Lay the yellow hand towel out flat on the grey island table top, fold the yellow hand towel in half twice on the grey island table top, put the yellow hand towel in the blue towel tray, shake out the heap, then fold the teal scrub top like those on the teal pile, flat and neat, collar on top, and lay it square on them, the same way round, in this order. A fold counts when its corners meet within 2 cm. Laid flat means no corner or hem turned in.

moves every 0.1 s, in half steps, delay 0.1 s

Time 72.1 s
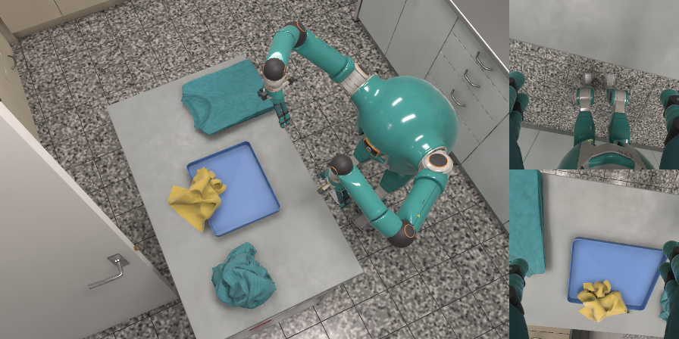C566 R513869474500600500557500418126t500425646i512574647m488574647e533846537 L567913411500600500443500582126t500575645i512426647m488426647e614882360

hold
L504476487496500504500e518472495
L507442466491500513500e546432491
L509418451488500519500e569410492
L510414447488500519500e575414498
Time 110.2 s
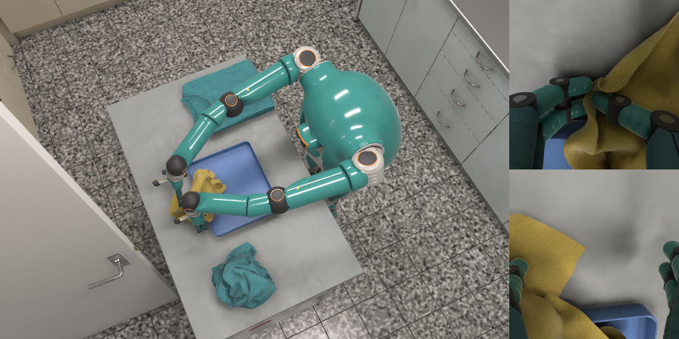C566 R416937427479598504460488591126t500425645i512574647m488574647e476873482 L441945394500600500460500592000t500505638i512490642m488492642e515878390

L500508500t500500502i500504500m500503501
Lt500503503i500501501m500500502
Lt500504503i500500501m500499502
Lt500504503m500498502
Lt500505503i500497502m500495503
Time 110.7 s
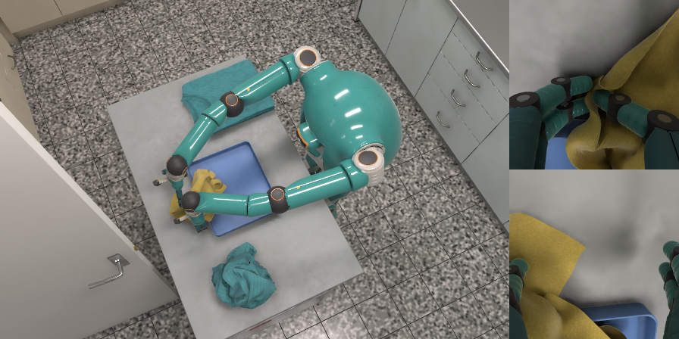C566 R416937427479598504460488591126t500425645i512574647m488574647e476874482 L441945394499600500460500592001t500509642i512490644m488492643e515878391

Lt500507503i500495502m500493503
Lt500508503i500494502m500492503
Lt500508503i500493502m500491503
Lt500508503i500493503m500490504
Lt500508503i500493503m500490504
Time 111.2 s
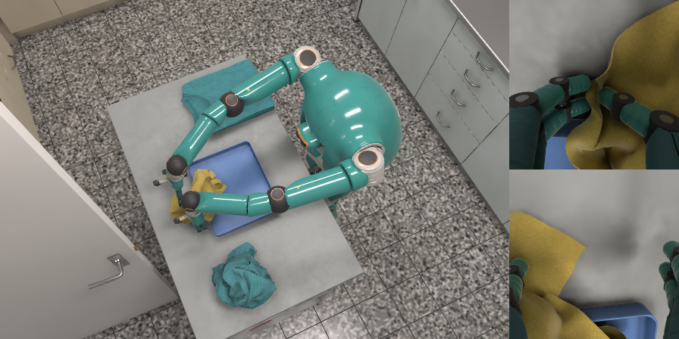C566 R416937427479598504460488591126t500425645i512574647m488574647e476874482 L441944394499600500460500592007t500513644i512487645m488489644e515878391

Lt500509503m500490504
Li500494502m500490503
Lt500507502i500494502m500490503
Lt500506502i500494502m500490503
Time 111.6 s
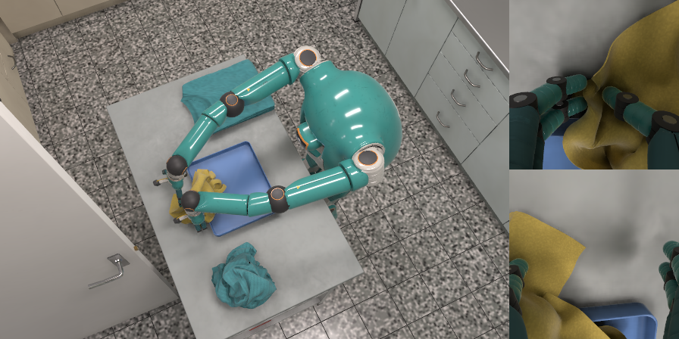C566 R416937427479598504460488591126t500425645i512574647m488574647e476874482 L441944394499600500460499592015t500517645i512485646m488486646e515878391

Lt500503502i500497502m500493503
L503514497t500496501i500504501m500501502
L503510497t500495500i500505500m500503501
L503508497t500493499i500506499m500504500
L501508499t500493499i500507499m500505500
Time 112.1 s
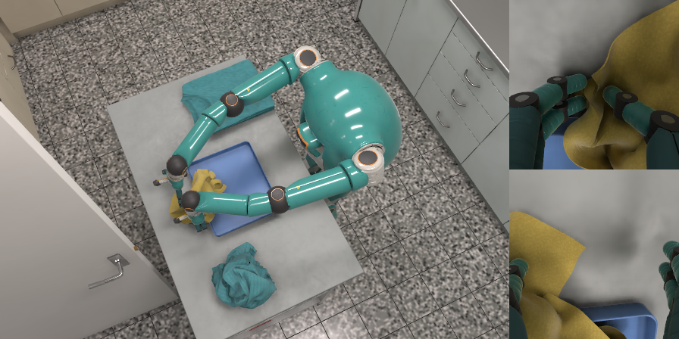C566 R416937427479598504460488591126t500425645i512574647m488574647e476874482 L441944394499600500460500592011t500515646i512487647m488487646e515878390

Lt500494500i500506500
L500506500t500495500i500505500m500504501
Lt500495500i500505500m500504501
Lt500494499i500506499m500504500
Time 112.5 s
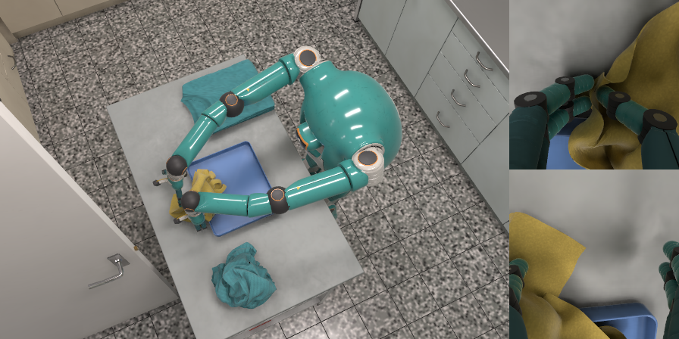C566 R416937427479598504460488591126t500425645i512574647m488574647e476873482 L441944394499600500460500592001t500510646i512492647m488491646e515877390

Lt500495499i500507499m500505500
Lt500498499i500508499m500506500
L500498500t500494498i500505498m500504499
L499492501t500486494i500510495m500508496
L500486503t500480491i500514493m500512494
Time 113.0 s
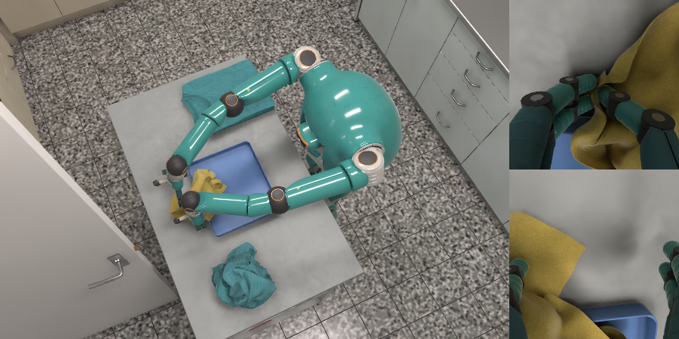C566 R416937427480598504460488591126t500425645i512574647m488574647e476874482 L441943394500600500460500592000t500511647i512494648m488494648e515877390

L500480503t500479489i500516492m500514493
L501480499
L504482490t500480490
L505486483
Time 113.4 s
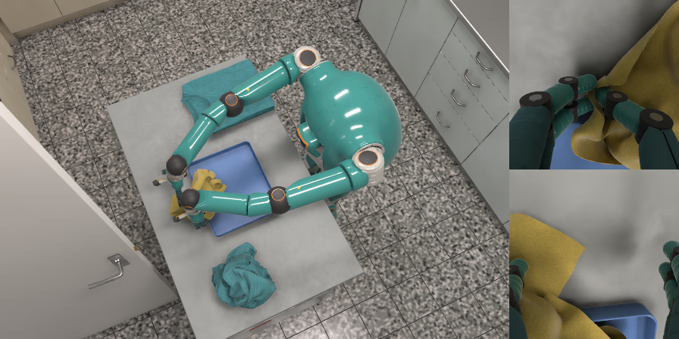C566 R416937427479598504460488591126t500425645i512574647m488574647e476873482 L441939393499600500460500592000t500508646i512494648m488495647e516874388

L503486481
L503486481
L503484481
L502488486
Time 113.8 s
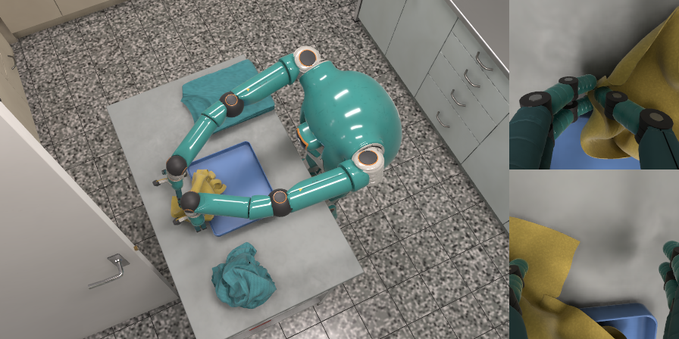C566 R416937427479598504460488591126t500425645i512574647m488574647e476873482 L442935390499600500460500592000t500508646i512494648m488494647e517873386

L501494493
hold
hold
hold
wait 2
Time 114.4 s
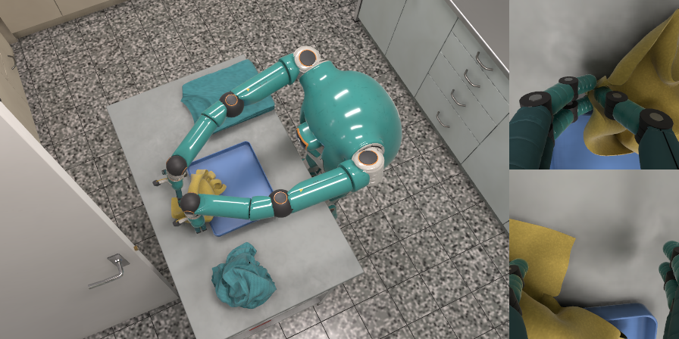C566 R416937427479598504460488591126t500425645i512574647m488574647e476873482 L442934389499600500460500592000t500508646i512494648m488494647e517872385

hold
R499502504 B500500501
R498500511500502500500 B500500504
R494500522500504500500 B500500509
R492500533500506500500 B500500514
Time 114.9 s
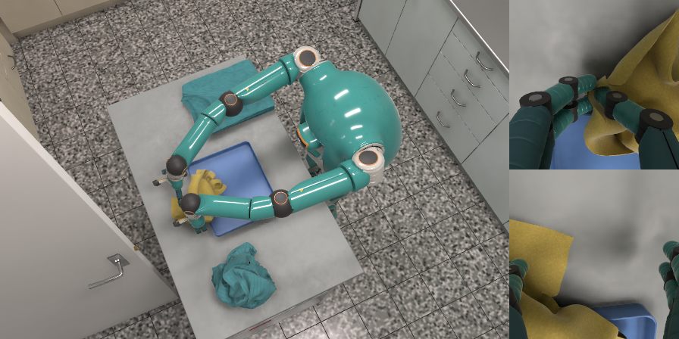C566 R416937427479598504460488591126t500425645i512574647m488574647e475873483 L442934388500600500460500592000t500508646i512494648m488494647e517872385

R489502539500506500500 B500500517
R488502543500508500500 B500500519
R489500542500508500500 B500500519
R491500540500506500500 B500500518
